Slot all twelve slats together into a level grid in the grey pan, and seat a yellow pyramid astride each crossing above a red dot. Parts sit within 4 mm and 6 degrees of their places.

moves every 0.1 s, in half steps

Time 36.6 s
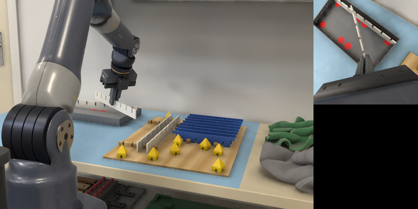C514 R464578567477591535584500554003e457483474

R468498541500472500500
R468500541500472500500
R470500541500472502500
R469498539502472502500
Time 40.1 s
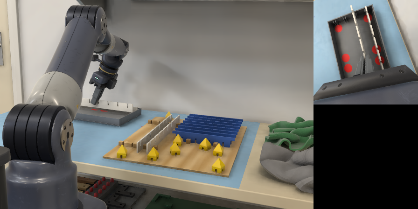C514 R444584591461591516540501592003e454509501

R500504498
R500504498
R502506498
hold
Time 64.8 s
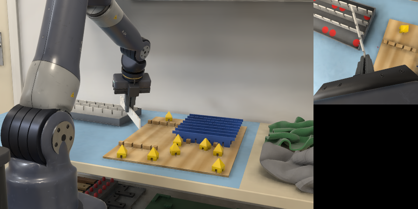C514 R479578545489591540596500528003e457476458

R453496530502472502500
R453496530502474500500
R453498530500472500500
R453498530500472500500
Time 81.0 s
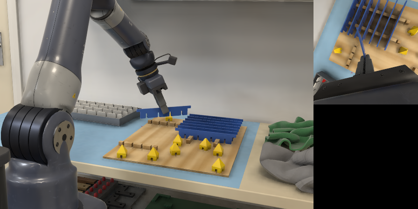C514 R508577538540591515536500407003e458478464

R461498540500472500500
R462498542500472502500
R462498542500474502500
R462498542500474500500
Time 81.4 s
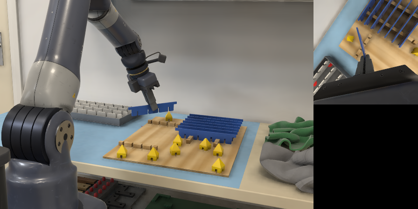C514 R500577548535591522554500416003e456479466

R460498542500472500500
R461498540502472500500
R461500540502472500500
R461500540500472500500
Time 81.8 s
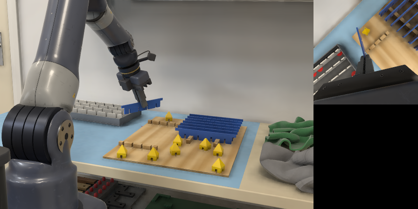C514 R491577557530591530571499429003e454480469

R462500542500474502500
R462498542500474502500
R461500540500472500500
R461500538502474500500
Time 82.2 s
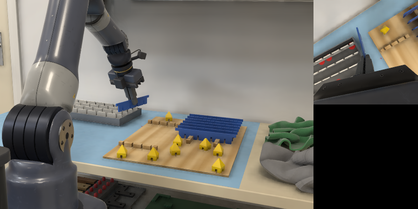C514 R482577566523591535584499446003e453483474

R467500531502478500500
R474500524500480500500
R482504518500486502500
R489510511500492502500
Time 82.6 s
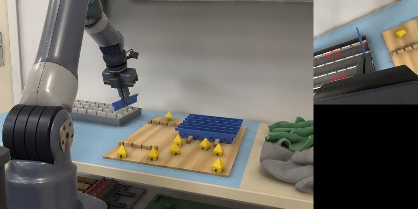C514 R476578572518591538591500458003e452484477

R494514503
R498514498
hold
hold
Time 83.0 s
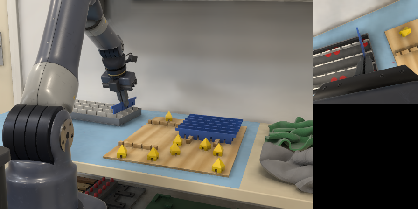C514 R475581573517591538592500460003e452485478

hold
hold
hold
R502498498
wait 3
R502500498
R504500498
R504502498
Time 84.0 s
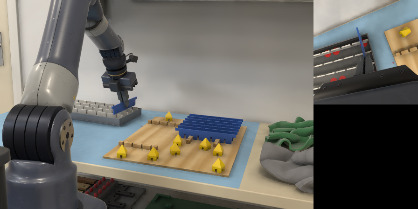C514 R476581573517591538591500460003e452486478

R502502498
R500504498
R500508498
R500508498
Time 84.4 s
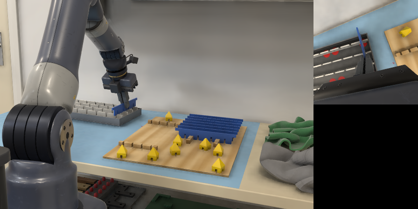C514 R476582573517591538591500460003e452486479

R502508498
R502508498
R500508498
R500506498
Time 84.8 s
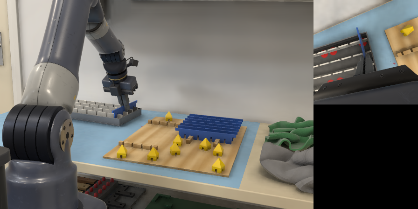C514 R476584573517591538591500460003e452487480

R500506498
R500506498
R500506498
hold
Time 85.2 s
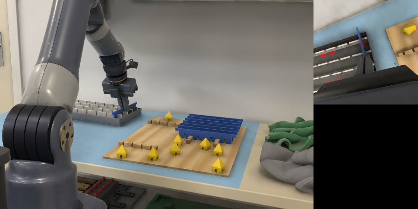C514 R476586573517591538591500460003e453487480

hold
hold
R500502498
R500504498
R502506498
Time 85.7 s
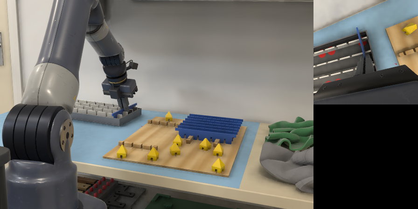C514 R476587573517591538591500460003e453487481

R502508498
R500508498
R500506498
R500504498
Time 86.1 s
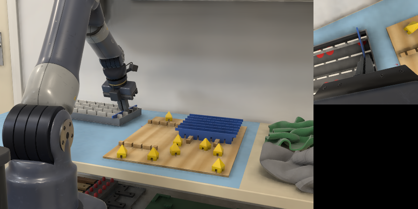C514 R476589573517591538591500460003e453488482

R500504498500500500515
R500504498500500500511
hold
R502498500
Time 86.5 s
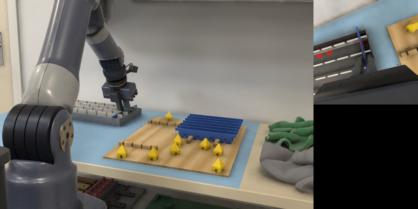C514 R476590573517591538592500460014e453488482

hold
hold
hold
R500488498
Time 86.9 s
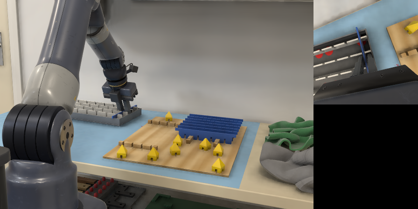C514 R476590573517591538591500460014e453488482

R500476498
R500468498
R502466496500500500505
R507466491500502500500
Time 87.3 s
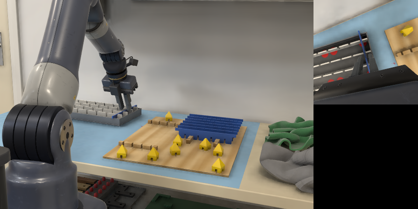C514 R476583573517591538591500459019e452486479

R515470487500508500497
R524482478500516500500
R535492467500524500500
R545496460500530500500
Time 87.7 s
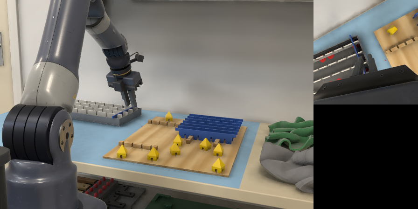C514 R482580567522591535585500447016e453484476

R548498457500532500500
R548496457500530500500
R550494455500530498500
R548496453500532498500
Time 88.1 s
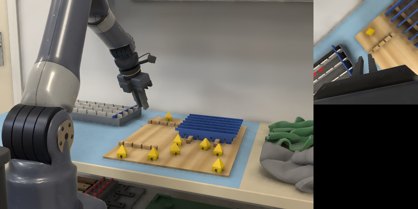C514 R493579558530591529570500428016e455482472

R546498452500532500500
R546498454500532500500
R546498456500532500500
R546498456500532500500
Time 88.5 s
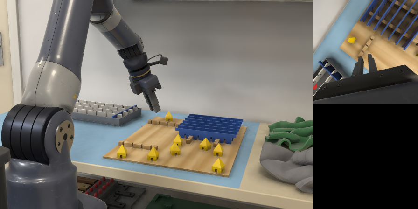C514 R503579548536591521550500413016e457480469

R546498454500530500500
R548498455500530500500
R548498455498532500500
R546496456498532498500
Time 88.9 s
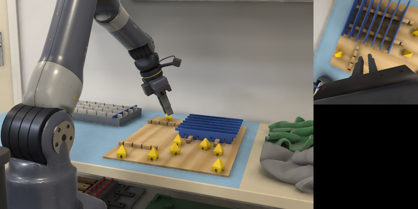C514 R514578538540591511528500404016e460480467

R544496454500530498500
R544496452500532500500
R544498454500532500500
R544500456500530500500
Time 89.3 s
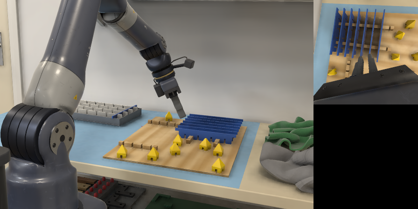C514 R524578528542591502504500400016e464480465

R542500454500530500500
R544498456500532498500
R544498458500532498500
R543498460500530500500
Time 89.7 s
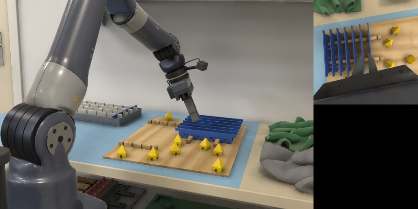C514 R534578519541591492480500402016e468481464

R537500462500526500500
R528506471500520500500
R518514480500514500500
R509522487
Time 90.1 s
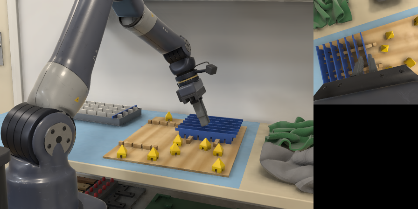C514 R539580514540591486467500406016e472482465

R503528494
R502530498
R500528498
R500522498
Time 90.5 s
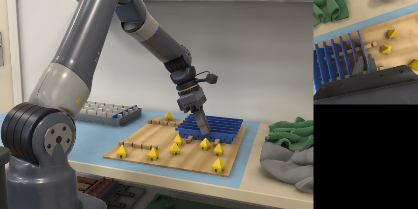C514 R540587513540591486467500406016e474484467

R498518500
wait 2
R500498498
R500500498500500500484
hold
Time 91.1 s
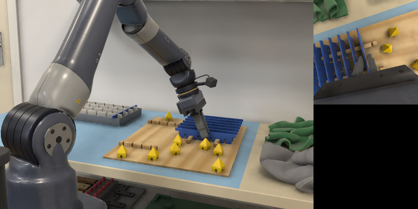C514 R539589513540591486467500406016e475485468

hold
hold
hold
hold
hold
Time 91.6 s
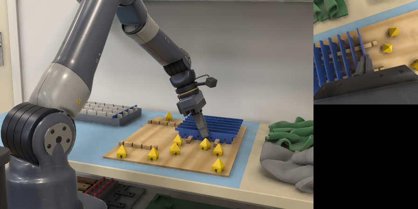C514 R539589513540591486467500406004e475485468

R500498498
hold
hold
R500488498
R500478498
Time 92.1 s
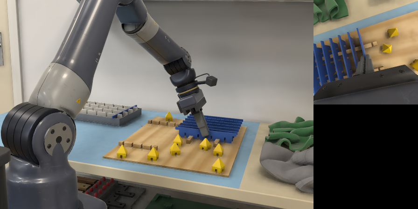C514 R539587513540591486467500406003e474485467

R500472498
R502468498
R500464498
R496466500
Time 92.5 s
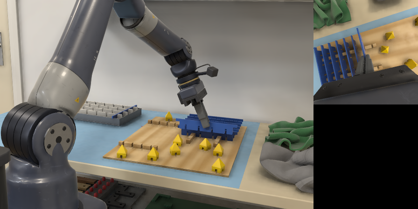C514 R539580513540591486467500406003e472483465

R491474507500496500500
R483482514500488500500
R472490525500482500500
R463498534500478500500
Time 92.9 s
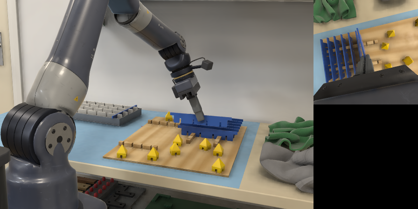C514 R535577518541591490477500403003e469481464

R457502538500474500500
R455500540500472500500
R453498540500474500500
R453496540500474500500
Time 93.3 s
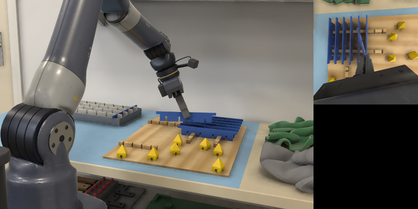C514 R525577527542591498497499400003e465480465

R455496538500472500500
R455498538502472500500
R455498540502474502500
R455498540500474502500
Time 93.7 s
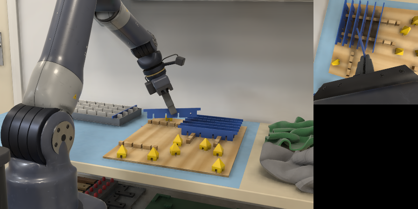C514 R515577536542591508518500402003e461480465

R455498540500472500500
R455498540500472500500
R455498540500474500500
R455500540500474500500
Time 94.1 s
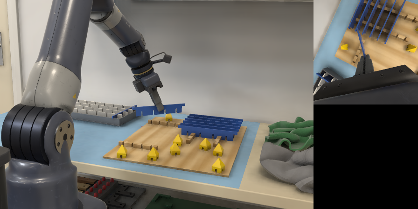C514 R505577545540591515538499407003e457480467

R455500538500472500500
R455498538502472502500
R453498540502472502500
R453498540500472500500
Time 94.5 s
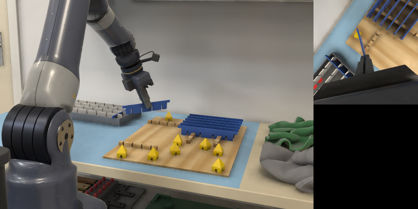C514 R494577554535591524557500418003e455480469

R453498540500472500500
R453500538500474500500
R453500538500474500500
R453498538500472502500
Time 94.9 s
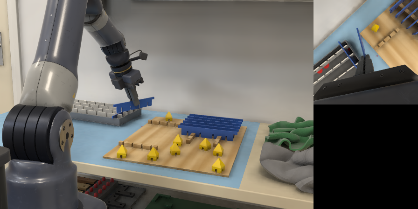C514 R484577563530591530572499431003e452482473

R453496538502472502500
R451498539502474500500
R453498538500474500500
R455498536500474500500
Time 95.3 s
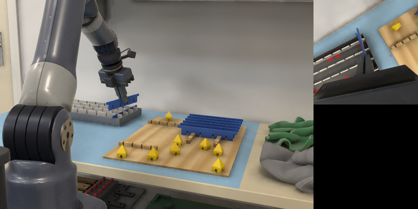C514 R473577572523591535585499447003e450484476

R461498532500476500500
R468500525500480500500
R480504518502486502500
R489510511502492502500
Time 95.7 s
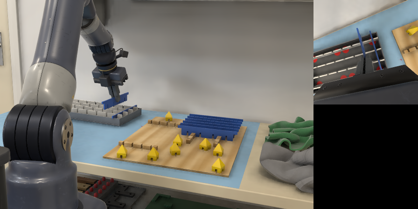C514 R467578577517591539591500459003e448486479

R494516505
R498516498
hold
hold
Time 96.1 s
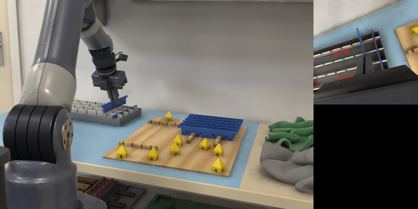C514 R466580577517591539591500460003e448487481

hold
R502500498
hold
R502502498
R502504498
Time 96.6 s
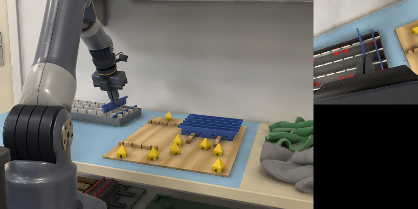C514 R467581577517591539591500460003e448487481

R502506498
R500506498
R500508498
R500510498
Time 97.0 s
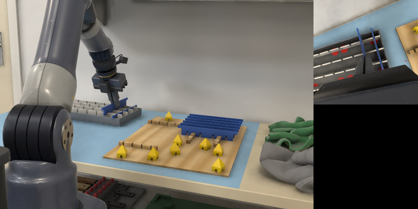C514 R467583577517591539591500460003e448488482

R500510498
R500508498
R500506498
R500506498
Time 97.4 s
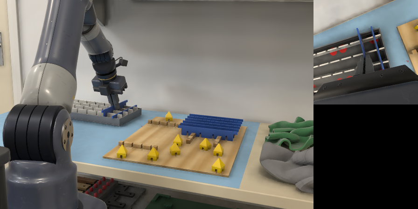C514 R466585577517591539591500460003e449488482

R502508498
R502508498
R502508498
R502510498
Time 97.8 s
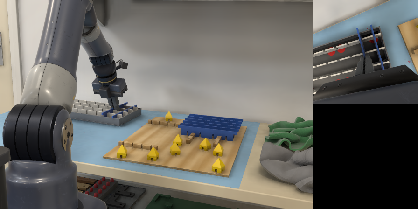C514 R467587577517591539591500460003e449489483

R502508498
R500506498
hold
R500502498
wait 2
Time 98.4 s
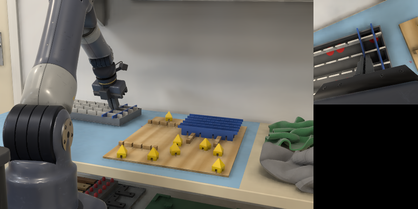C514 R467589577517591539591500460003e449489484

R502502500500498500515
R502502500500500500511
hold
R500498498
hold
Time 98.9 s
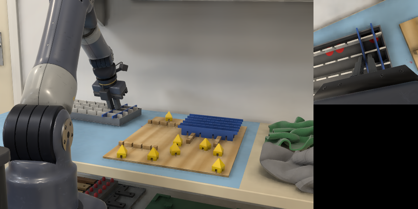C514 R467589577517591538591500459014e449490484

hold
R500486498
R500476498
R500468496
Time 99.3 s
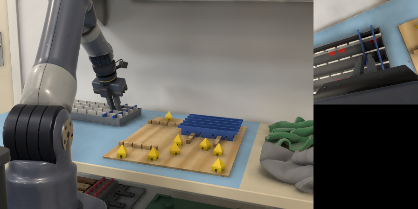C514 R467586577517591538591500460014e449489483

R502464496500500500505
R507464491500502500500
R517472484500508500500
R532484475500516500497
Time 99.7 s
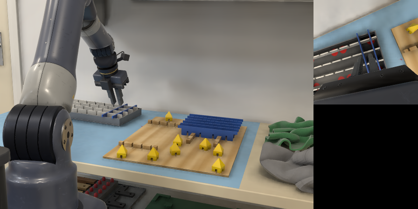C514 R469579575519591538590500456019e449486480

R545492468500524500500
R551496461500530500500
R552498457500532500500
R556498459500530500500
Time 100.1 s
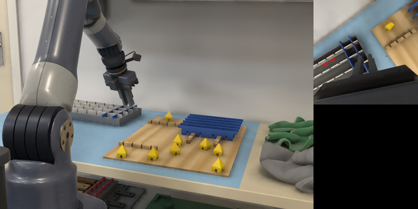C514 R480579567526591533578500437016e451484476

R558500458500530500500
R556498459500532498500
R554496459500532498500
R554498459500532500500
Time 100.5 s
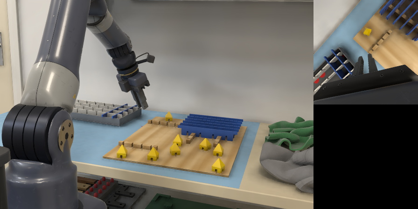C514 R493579558534591526560500420016e454482473

R558500456500532500500
R556500457500530500500
R556498457500530500500
R556498455500532500500
